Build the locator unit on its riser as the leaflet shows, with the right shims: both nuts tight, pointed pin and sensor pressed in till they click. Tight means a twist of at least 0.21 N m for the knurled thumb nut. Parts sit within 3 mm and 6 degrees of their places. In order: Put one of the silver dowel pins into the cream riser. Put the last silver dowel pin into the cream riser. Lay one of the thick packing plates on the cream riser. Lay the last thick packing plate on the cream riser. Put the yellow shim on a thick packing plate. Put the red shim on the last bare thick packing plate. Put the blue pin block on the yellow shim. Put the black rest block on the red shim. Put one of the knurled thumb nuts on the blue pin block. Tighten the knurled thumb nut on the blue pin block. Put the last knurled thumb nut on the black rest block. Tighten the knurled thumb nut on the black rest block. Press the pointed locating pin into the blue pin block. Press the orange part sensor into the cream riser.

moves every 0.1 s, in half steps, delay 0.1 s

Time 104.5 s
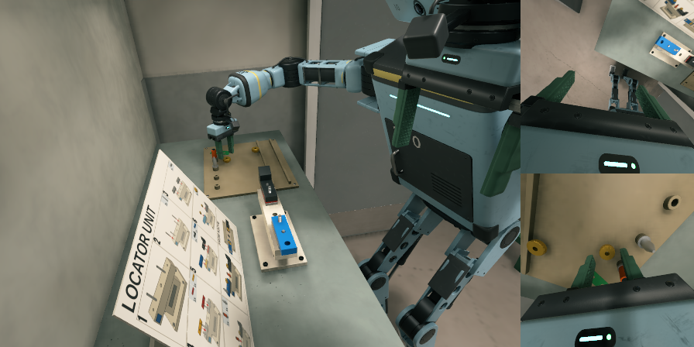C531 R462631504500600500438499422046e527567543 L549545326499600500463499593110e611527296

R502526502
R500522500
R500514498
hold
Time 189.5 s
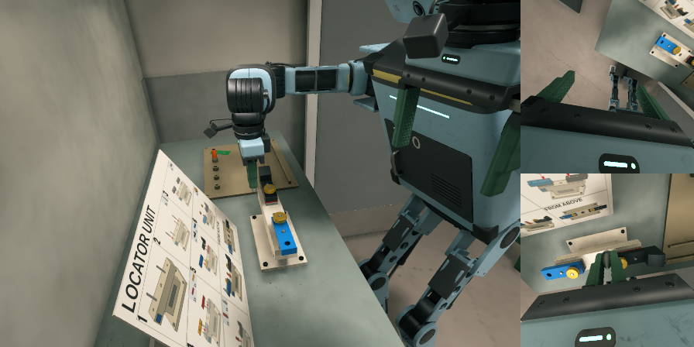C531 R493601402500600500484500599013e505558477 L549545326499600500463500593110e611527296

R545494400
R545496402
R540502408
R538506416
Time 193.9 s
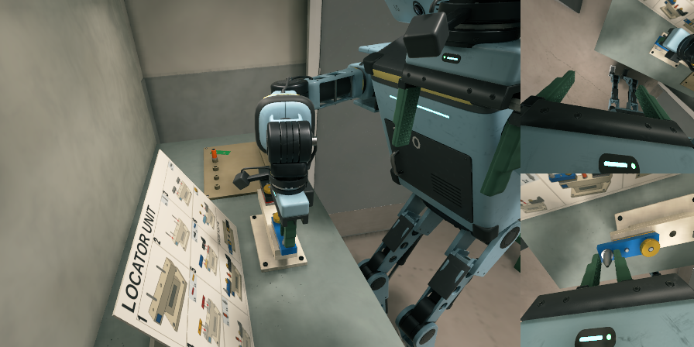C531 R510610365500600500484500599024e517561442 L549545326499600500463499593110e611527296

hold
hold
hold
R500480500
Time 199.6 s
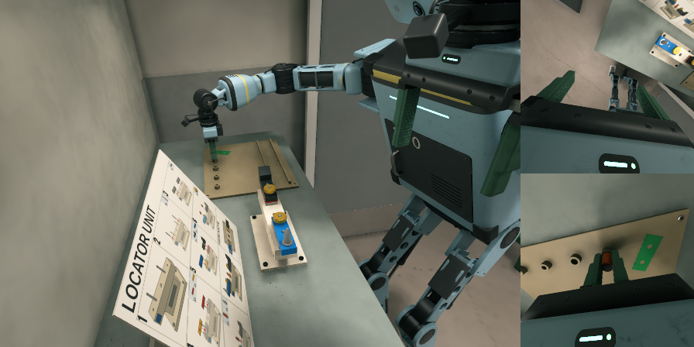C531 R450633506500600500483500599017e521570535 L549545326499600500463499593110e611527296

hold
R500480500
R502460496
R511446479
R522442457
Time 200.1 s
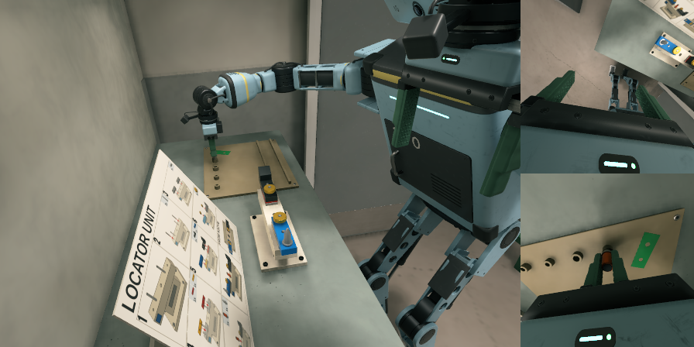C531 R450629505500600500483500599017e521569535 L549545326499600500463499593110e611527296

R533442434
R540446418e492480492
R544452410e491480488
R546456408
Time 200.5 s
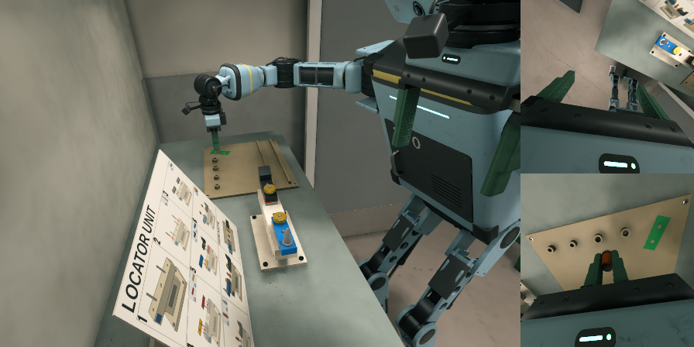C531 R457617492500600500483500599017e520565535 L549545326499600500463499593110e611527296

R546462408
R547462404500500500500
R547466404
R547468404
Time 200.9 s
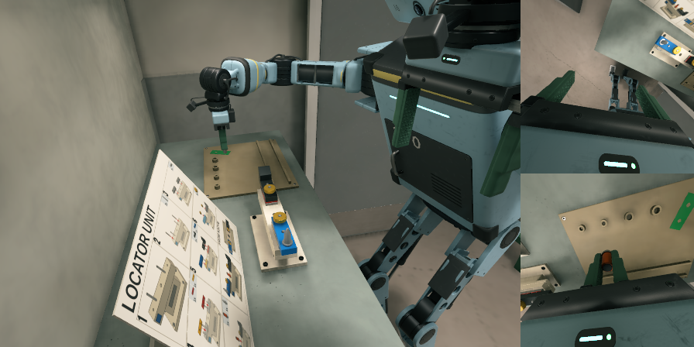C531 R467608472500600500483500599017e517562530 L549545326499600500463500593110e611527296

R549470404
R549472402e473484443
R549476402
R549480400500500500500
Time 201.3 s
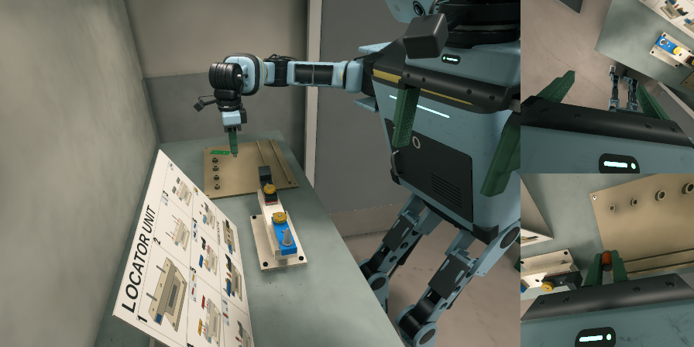C531 R477602452500600500483500599017e511560519 L549545326499600500463500593110e611527296

R549484402
R547486400
R549490400
R549496398500502500500
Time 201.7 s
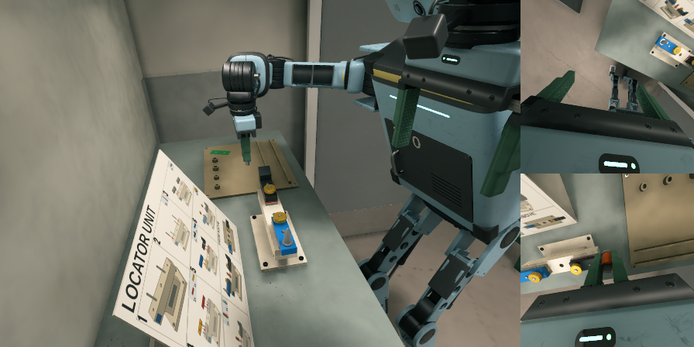C531 R488598431500600500483500599017e506558503 L549545326499600500463500593110e611527296

R549506400
R547516404500500502500e496496414
R542532414
R535544428
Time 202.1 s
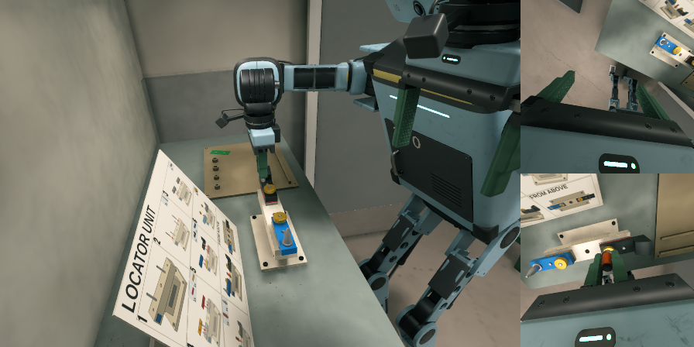C531 R499599409500600501484499599017e504557484 L549545326499600500463500593110e611527296

R524552453
R511552475
R504540490
R500526498
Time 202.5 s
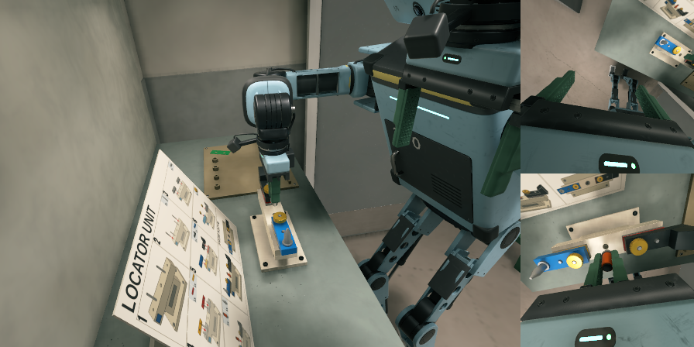C531 R504609398500600500484500599017e505562474 L549545326499600500463499593110e611527296

R500512500
R500506500
hold
hold
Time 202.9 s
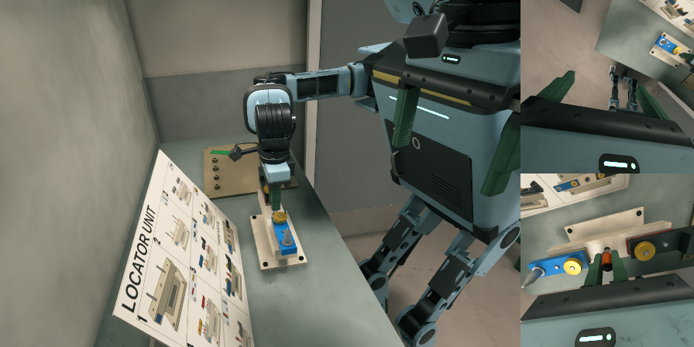C531 R504613398500600500484500599017e505564474 L549545326499600500463499593110e611527296

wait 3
R500502500
R500504500
R500506500
R498508500
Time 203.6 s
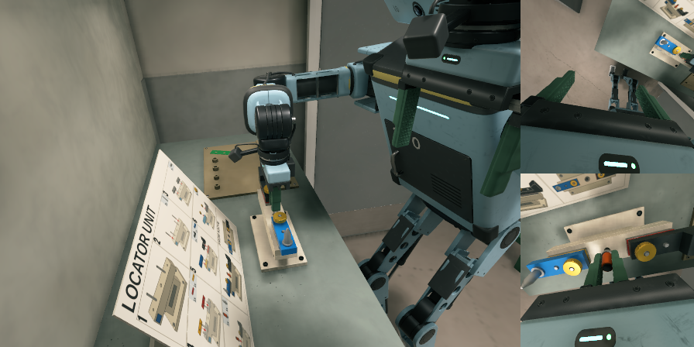C531 R504614398500600500484500599017e505564474 L549545326499600500463499593110e611527296

R498512500
R500512500
hold
R502502500
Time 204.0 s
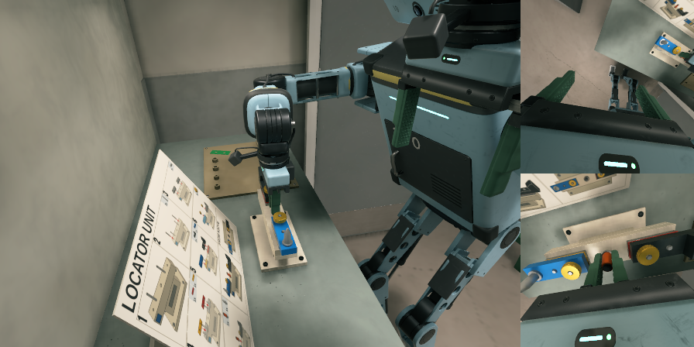C531 R504616398500600500484500599017e505565474 L549545326499600500463499593110e611527296

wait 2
R502508500
R502514500
R502518500
R502518500
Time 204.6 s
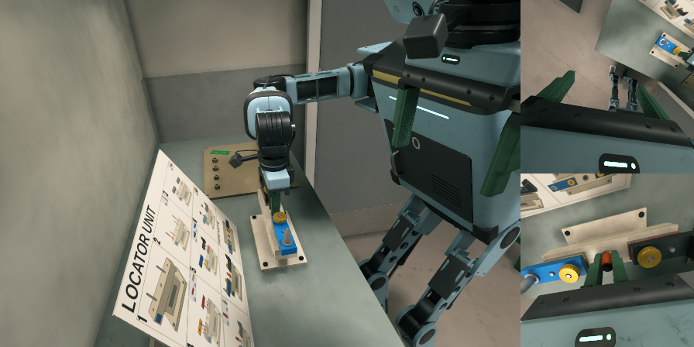C531 R504617398499600500484500599017e505566474 L549545326499600500463499593110e611527296

R502522500
R502528500
hold
hold
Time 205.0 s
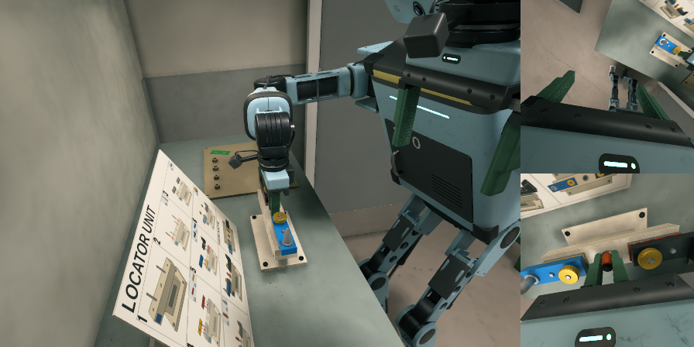C531 R504618398500600499484501599017e505567475 L549545326499600500463500593110e611527296

hold
R502522500
R502516500
R504508500
R504502500
R504498500
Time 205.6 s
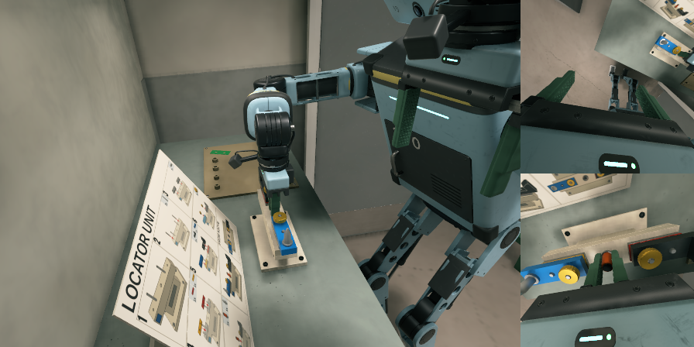C531 R504618398500600499484501599017e505567475 L549545326499600500463499593110e611527296

R504494500
hold
hold
R504492500502500500511
hold
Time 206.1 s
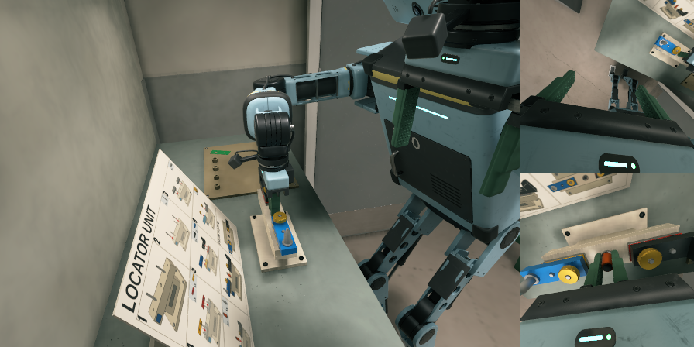C531 R504618398500600499484501599017e505567475 L549545326499600500463499593110e611527296

hold
R500500500
hold
hold
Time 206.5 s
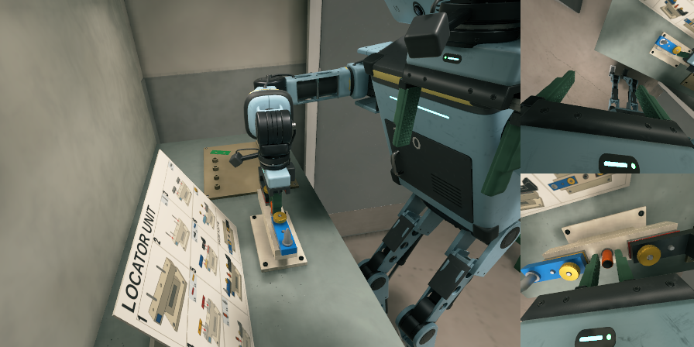C531 R504617398500600500484500599028e505566474 L549545326499600500463499593110e611527296

hold
hold
R500488500
R500474500
R500456500
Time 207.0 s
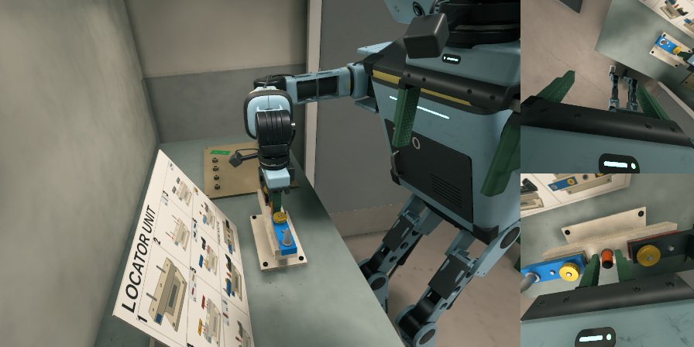C531 R504616398500600500484500599028e505566474 L549545326499600500463499593110e611527296

R502442500
R510428508
R521428519
R536446538e498458536
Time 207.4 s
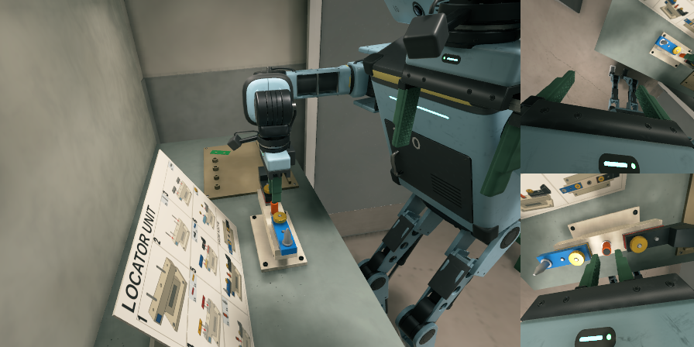C531 R505604398500600500484500599028e505560474 L549545326499600500463499593110e611527296

R550472552e500458552
R551488555e500476550
R544494544e500492540
R533500532e499502530
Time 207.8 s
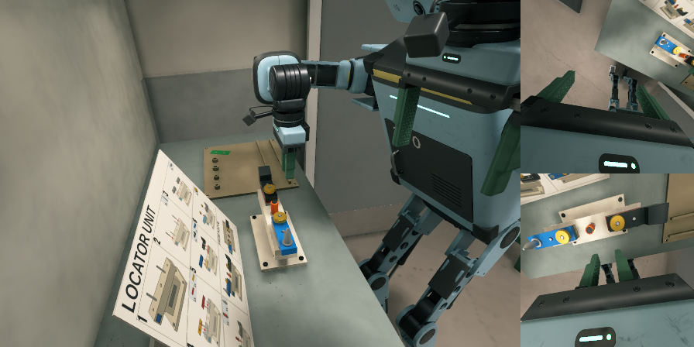C531 R514596408499600500484500599028e505552483 L549545326499600500463499593110e611527296

R523498521e501496516
R511502513
hold
hold
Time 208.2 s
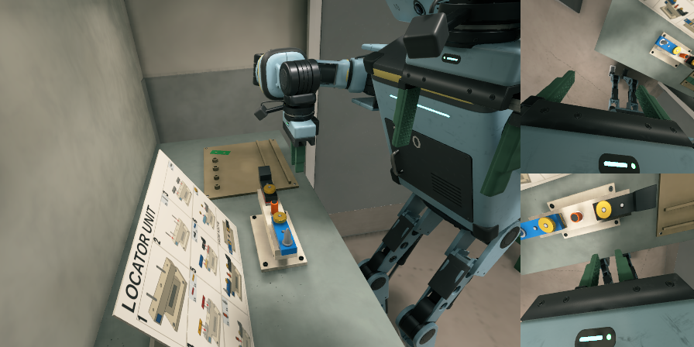C531 R519595413500600500484500599028e505552488 L549545326499600500463499593110e611526296

hold
hold
hold
hold
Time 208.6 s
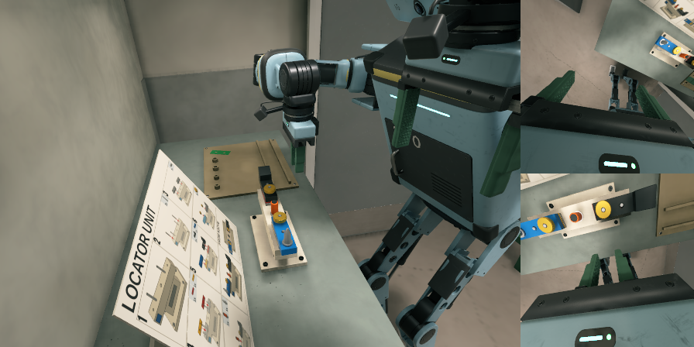C531 R519596413500600500484500599028e505552488 L549545326499600500463499593110e611527296

hold
hold
hold
hold
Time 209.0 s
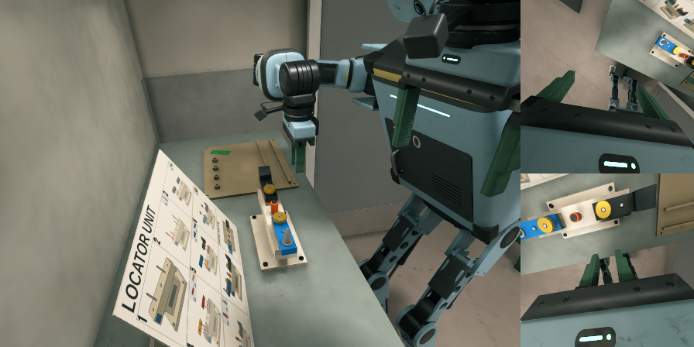C531 R519596413500600500484500599028e505552488 L549545326499600500463499593110e611527296

hold
hold
hold
hold
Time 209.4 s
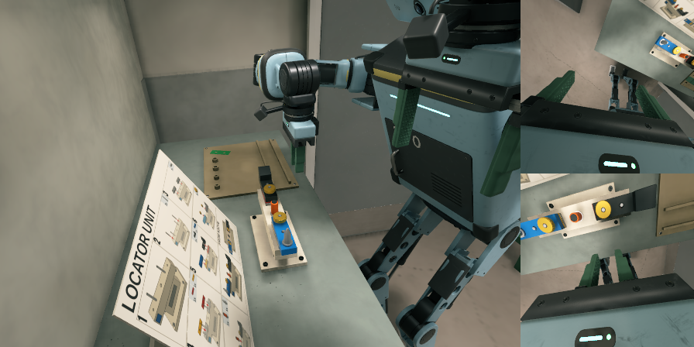C531 R519596413500600500484500599028e505552488 L549545326499600500463499593110e611527296

done
